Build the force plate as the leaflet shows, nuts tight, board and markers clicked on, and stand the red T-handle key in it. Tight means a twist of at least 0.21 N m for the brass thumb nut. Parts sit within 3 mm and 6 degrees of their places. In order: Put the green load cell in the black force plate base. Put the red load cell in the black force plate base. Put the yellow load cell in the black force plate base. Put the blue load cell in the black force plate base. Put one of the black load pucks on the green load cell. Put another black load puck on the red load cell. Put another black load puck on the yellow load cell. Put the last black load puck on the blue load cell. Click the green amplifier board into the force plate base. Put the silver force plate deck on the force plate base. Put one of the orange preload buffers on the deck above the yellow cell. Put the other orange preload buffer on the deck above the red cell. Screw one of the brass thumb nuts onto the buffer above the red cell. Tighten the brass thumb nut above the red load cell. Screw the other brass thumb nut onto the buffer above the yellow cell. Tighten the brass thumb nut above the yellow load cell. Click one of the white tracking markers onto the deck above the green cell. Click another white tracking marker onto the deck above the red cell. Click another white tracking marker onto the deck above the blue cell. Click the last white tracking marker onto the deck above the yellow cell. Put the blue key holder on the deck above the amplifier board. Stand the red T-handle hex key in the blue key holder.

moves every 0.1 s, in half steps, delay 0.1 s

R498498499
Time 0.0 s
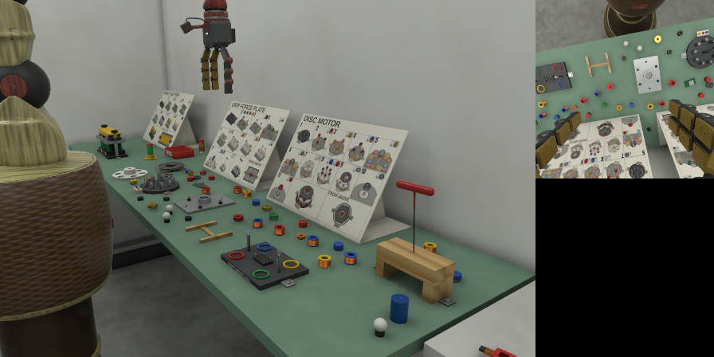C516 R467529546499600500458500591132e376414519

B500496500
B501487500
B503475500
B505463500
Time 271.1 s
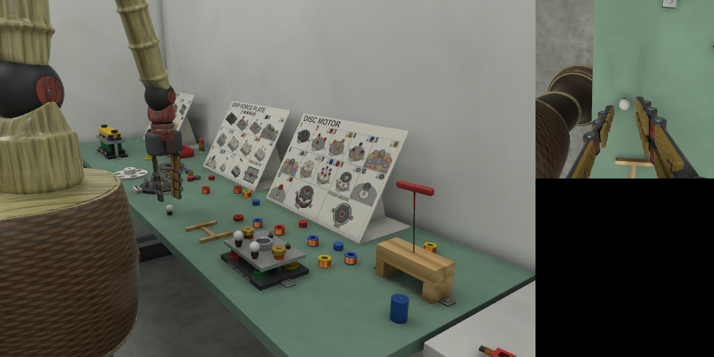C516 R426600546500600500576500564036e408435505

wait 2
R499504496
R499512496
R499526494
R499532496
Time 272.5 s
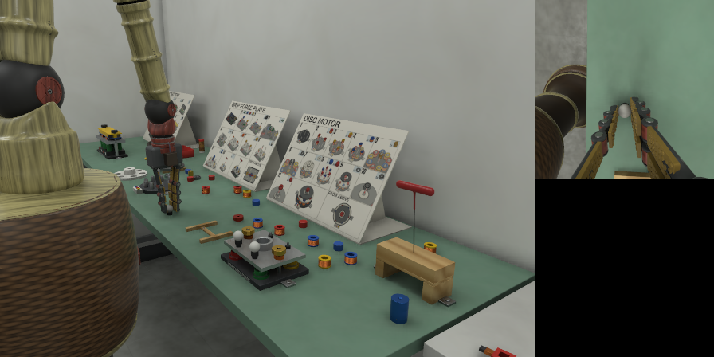C516 R426609546500600500576500564020e411441511

hold
hold
R500486498
R503474495
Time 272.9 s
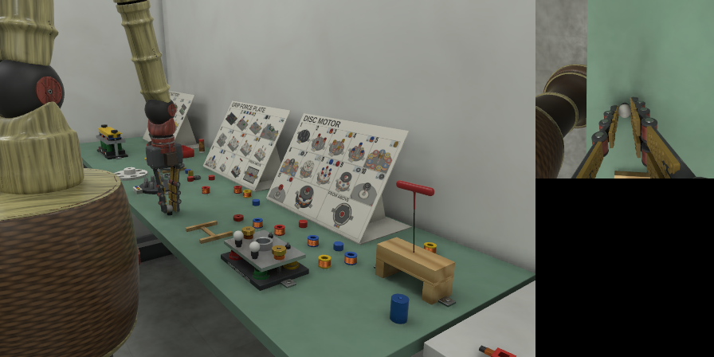C516 R426609546500600500576500564019e411441511

R514462482500496500500
R530458464500488500500
R553456446500480500500
R569460430498476500500
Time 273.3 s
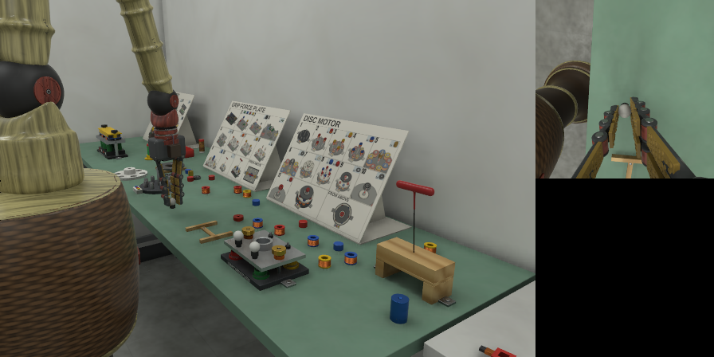C516 R430602541500600501573499569019e411437505

R578464421498472500500
R581468418498470499500
R581472417497470497500
R582476416497470497500
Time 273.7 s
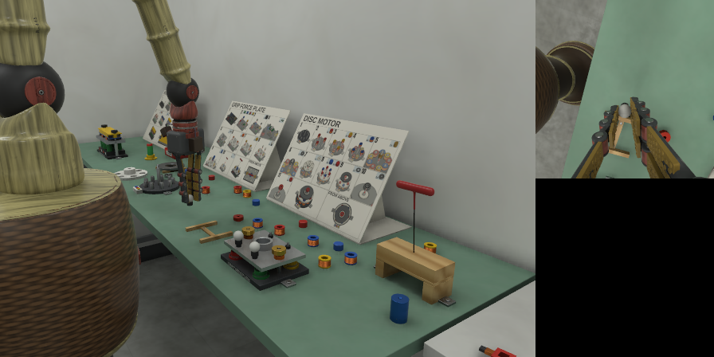C516 R447595526499600501557500582019e417431492

R582478416497470497500
R585478418498470499500
R584480416498470499500
R584482416497468497500
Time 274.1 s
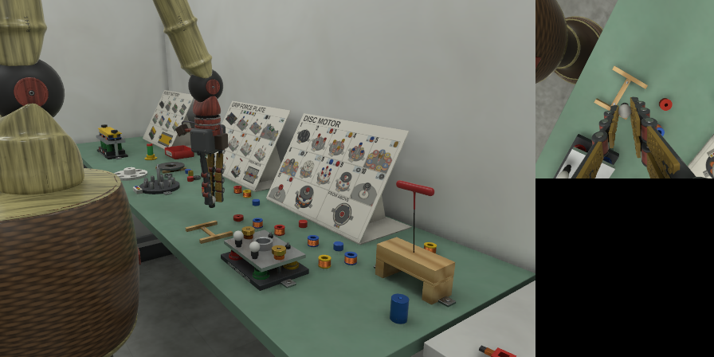C516 R464591510499600502539499592019e423429481

R584486416497468497500
R584486416495470497500
R584488416496470499500
R582492416498470499500
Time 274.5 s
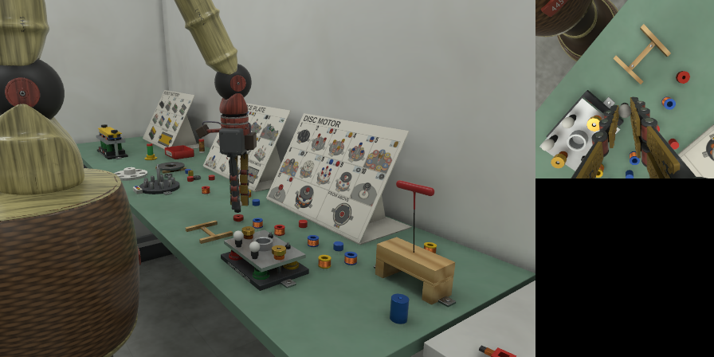C516 R482588493499600501517499598019e430429473

R574498424498472499500
R562502435497476497500
R543506457497484497500
R524510473498490499500
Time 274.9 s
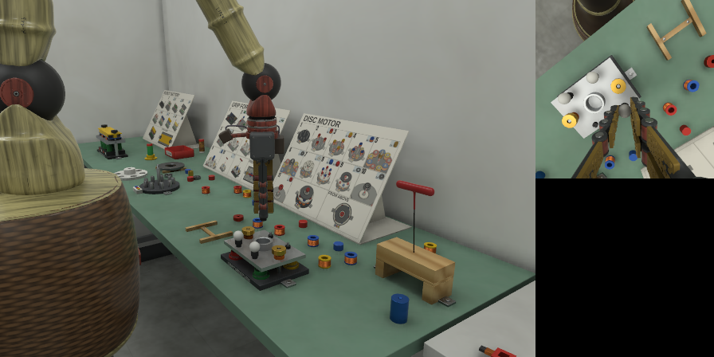C516 R497588479500600501499499600019e438432466

R509514487
R503514497
hold
hold
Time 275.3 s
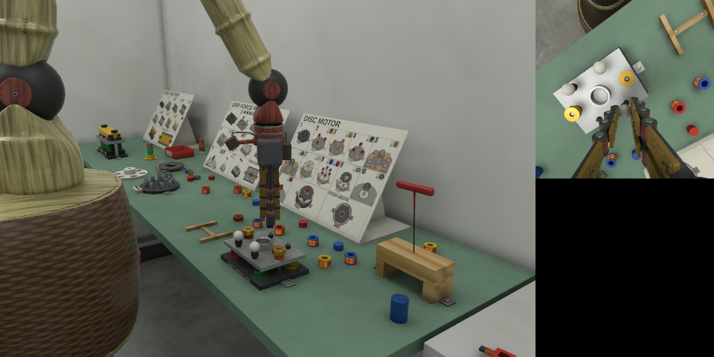C516 R499591477500600500496500600019e442434465

hold
hold
hold
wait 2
R498498500
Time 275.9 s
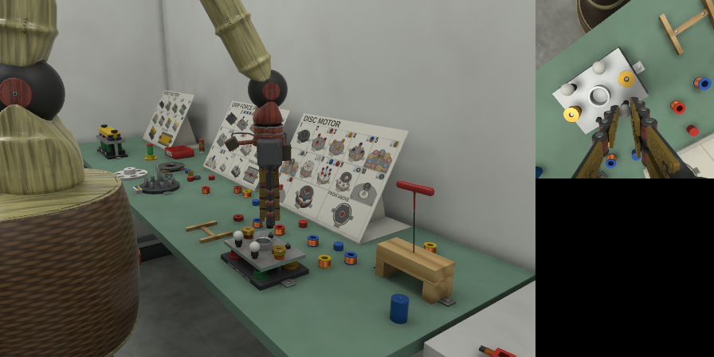C516 R499591477500600500496500600019e442434465

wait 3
R498502500
R499508502
R500512502
R500514500
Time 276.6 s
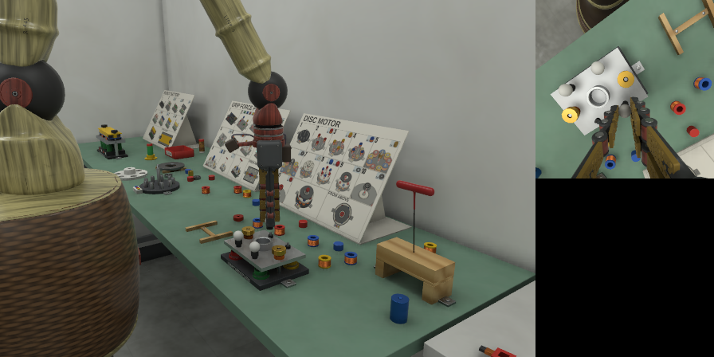C516 R499593477500600500496500600019e443435466

R498516500
R498516499
R498514499
R498512500
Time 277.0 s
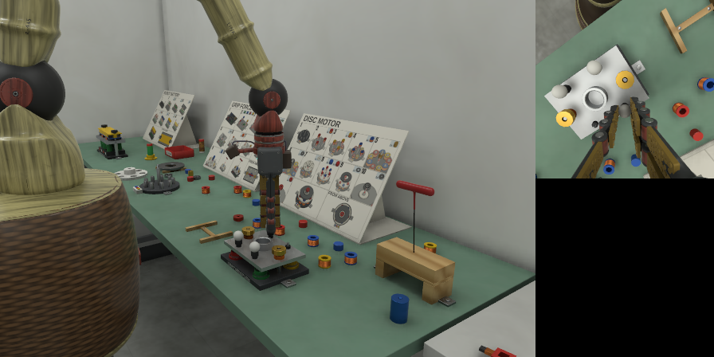C516 R500596477500600500496500600019e445437466

R498514500
R498512500
R498506499
R498498499
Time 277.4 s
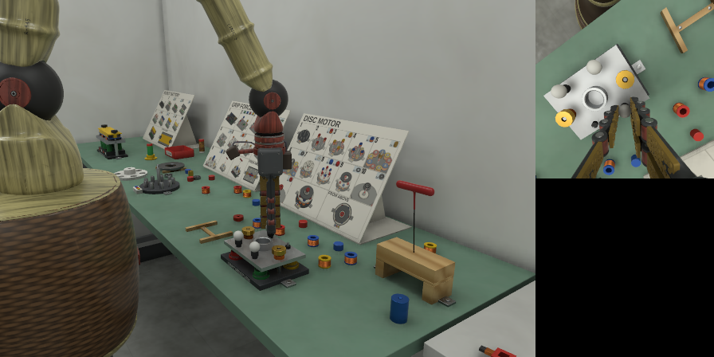C516 R500596477500600500496500600019e446438467

R498494499
R496490499
hold
hold
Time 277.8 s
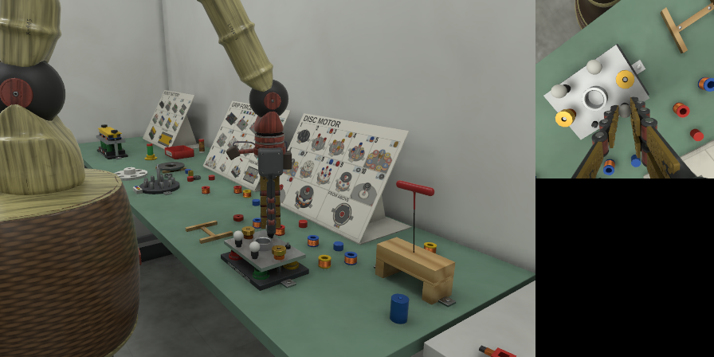C516 R500596477500600500496500600019e445437466

hold
R498490500500500500513
hold
hold
hold
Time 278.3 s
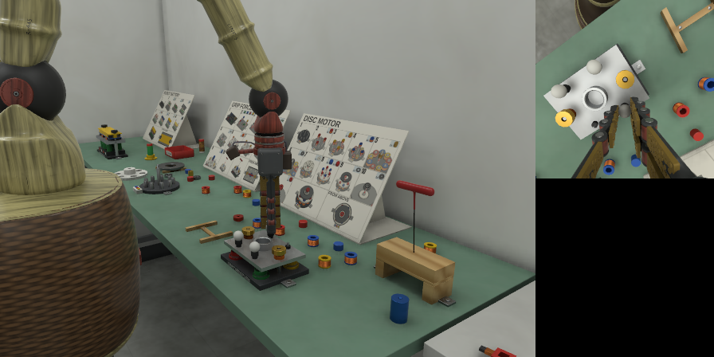C516 R500596477500600500496500600020e445437466

R498492500
hold
hold
hold
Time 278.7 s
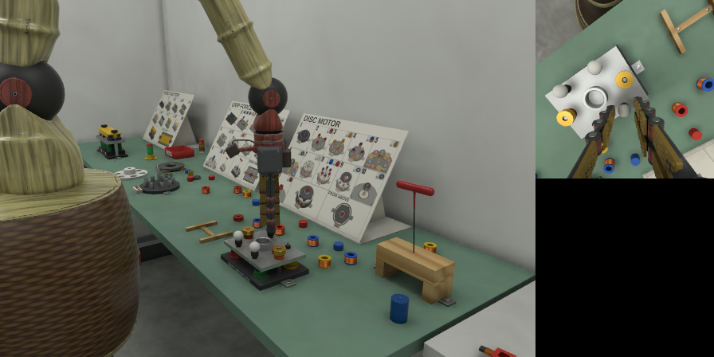C516 R500595477500600500496500600032e445437466

hold
hold
R498488499
R498476499
R504464499
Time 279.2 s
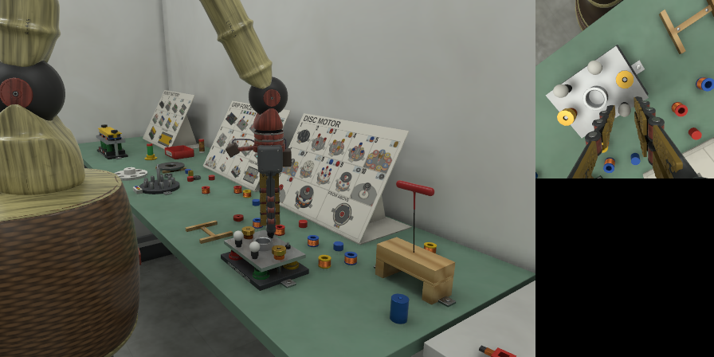C516 R500594477500600500496500600032e444436466

R510460498
R533468498
R557480498500500500504
R584494498
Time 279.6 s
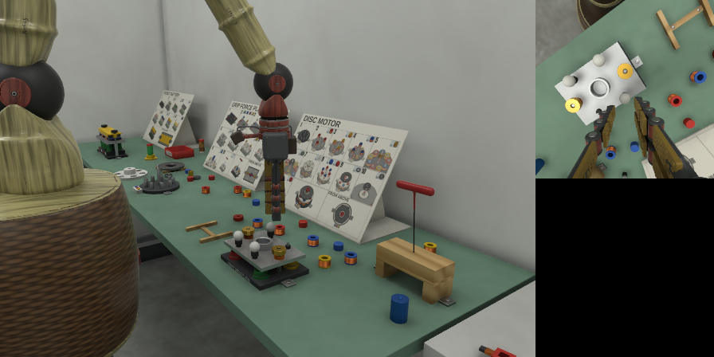C516 R504588477500600500496500600032e442433465

R600502496
R606506495
R606508495
R604512495
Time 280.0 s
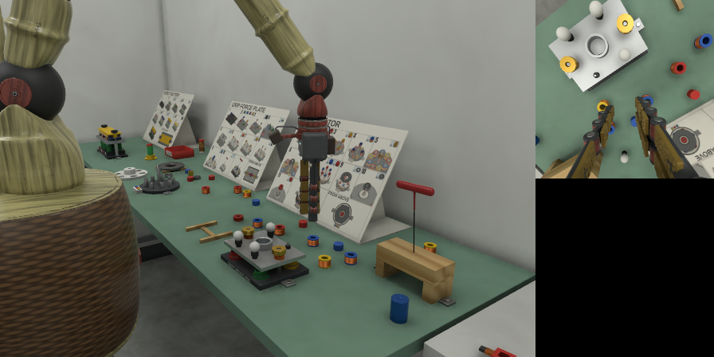C516 R525589477499600500496500600036e453440466

R604516497
R604518497
R602520496
R592522496
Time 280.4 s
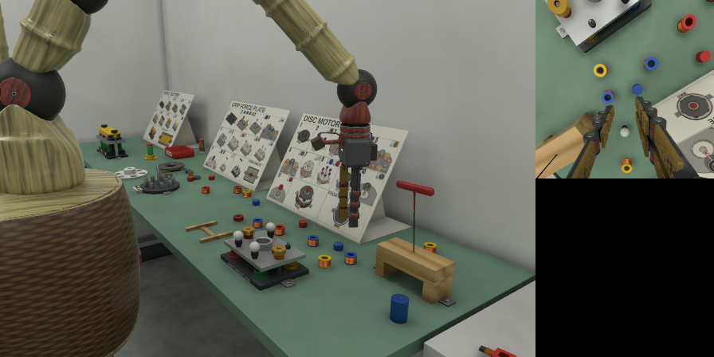C516 R548593477499600500496500600036e467452466

R578522498
R557516498
R537512499
R521510501
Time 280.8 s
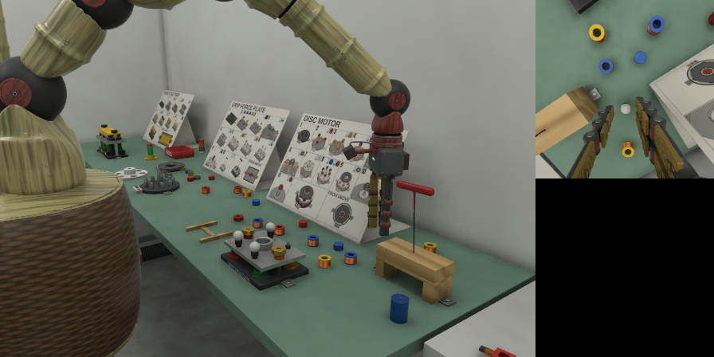C516 R563598476499600500496500600036e478465466

R511510502
hold
hold
hold
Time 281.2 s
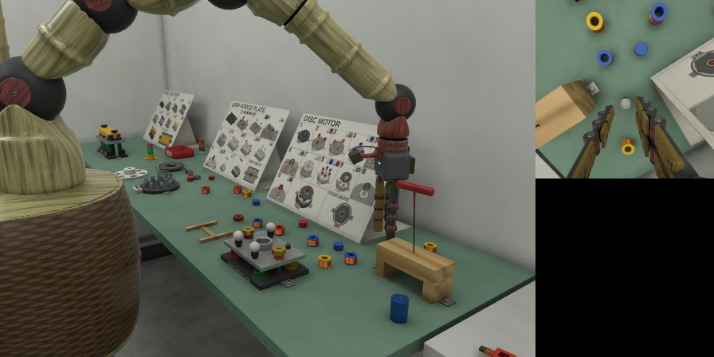C516 R566600477500600500496500600036e480469466

hold
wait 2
R497496503
hold
hold
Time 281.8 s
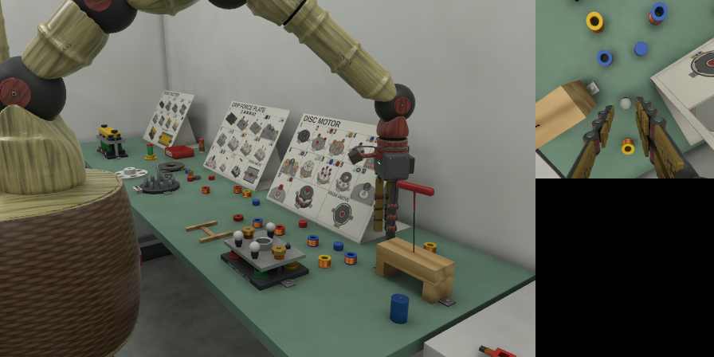C516 R566600477500600500496500600036e480468466

hold
R496504501
R496512501
R497528503
R499536502
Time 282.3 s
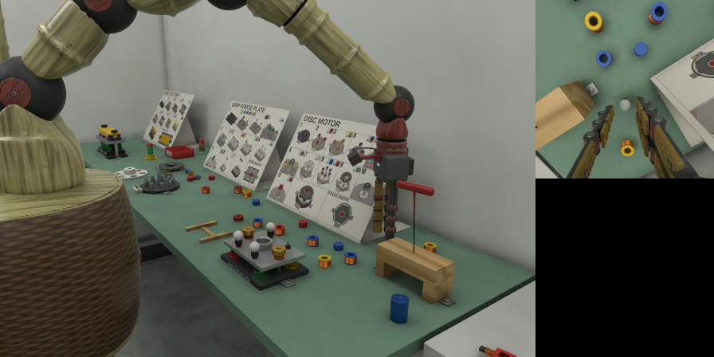C516 R565601477500600500496500600036e480469466

R499534502
R498524500500500500464
R498510500
hold
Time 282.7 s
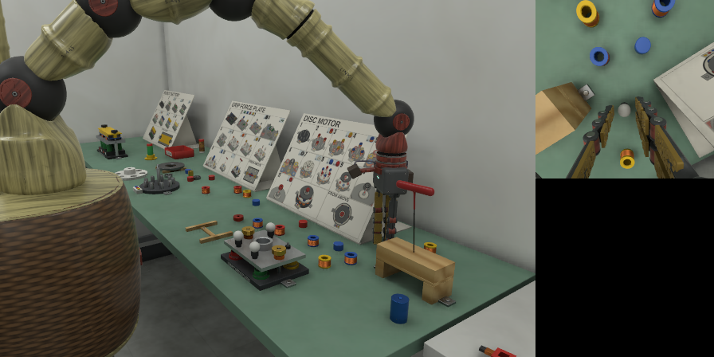C516 R566609477500600500496500600036e482474466

hold
hold
hold
R498498500
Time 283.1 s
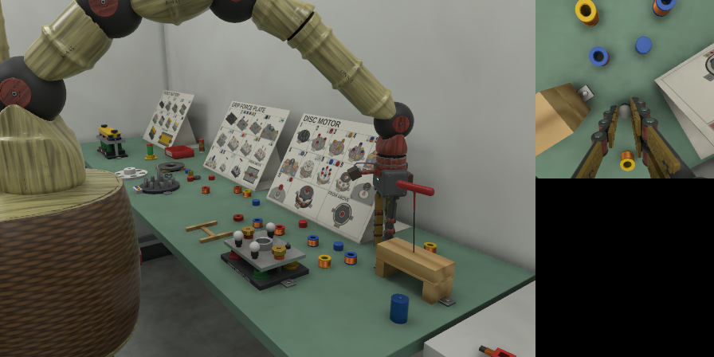C516 R566609477500600500496500600020e483474466

hold
hold
R496488501
R494476499
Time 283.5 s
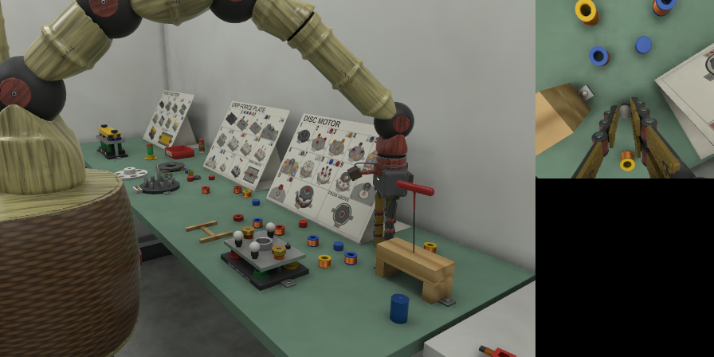C516 R566609477500600500496500600019e483475466

R479460497500496498500
R459450492500490500500
R433446486500482500500
R413448482500478500500
